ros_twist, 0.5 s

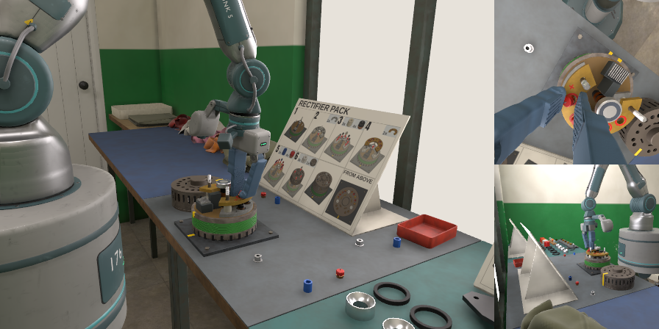R 396 178 110, -7 9 -99, -61 78 11, 18. Camera 328 -631 399, 10 96 -27, 99 -11 0

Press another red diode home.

twist: {linear: {x: -0.001, y: 0.001, z: 0.003}, angular: {x: 0.00, y: 0.00, z: 0.00}}
gripper: {position: 0.017}
